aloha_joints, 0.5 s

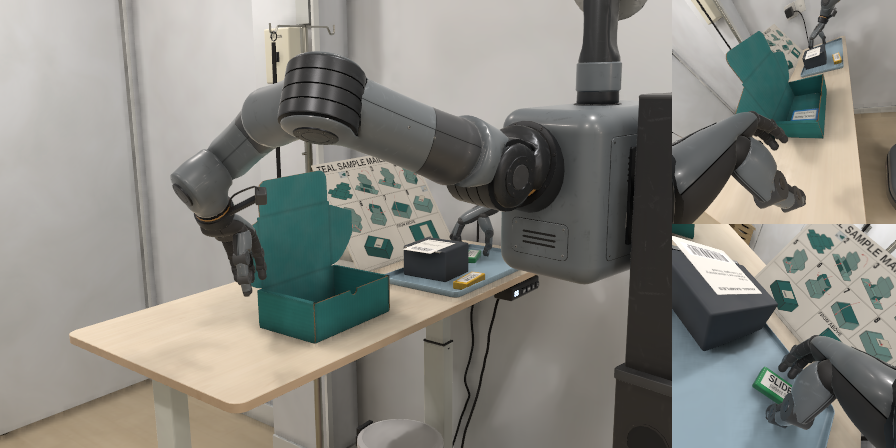R joints 45 70 -52 73 100 -45 -28, 657 -422 914, -1 1 -100, 86 50 0, 50, tips 17 13 124, 27 80 125, 6 80 125, -16 81 121. L joints 4 114 -15 112 142 -46 -42, 466 373 1038, -12 -13 -98, -73 68 1, 70, tips 17 -3 124, 28 -90 125, 6 -90 125, -16 -90 121. Torso joints 702. Base. Camera -587 1022 1392, 76 -61 -21, -63 -78 -3
[0.072, 1.985, -0.268, 1.950, 2.485, -0.808, -0.726, 0.73, 0.017, -0.003, 0.124, 0.028, -0.090, 0.125, 0.006, -0.090, 0.125, -0.016, -0.090, 0.121, 0.785, 1.215, -0.904, 1.270, 1.748, -0.790, -0.494, 0.52, 0.017, 0.013, 0.124, 0.027, 0.080, 0.125, 0.006, 0.080, 0.125, -0.016, 0.081, 0.121, 0.702, 0.000, 0.000, 0.000]

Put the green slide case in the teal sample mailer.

[0.071, 1.984, -0.267, 1.951, 2.483, -0.808, -0.723, 0.74, 0.017, -0.004, 0.123, 0.027, -0.090, 0.125, 0.006, -0.090, 0.125, -0.016, -0.090, 0.121, 0.778, 1.199, -0.904, 1.252, 1.746, -0.781, -0.507, 0.52, 0.017, 0.013, 0.124, 0.026, 0.080, 0.125, 0.006, 0.080, 0.124, -0.016, 0.080, 0.121, 0.702, 0.000, 0.000, 0.000]
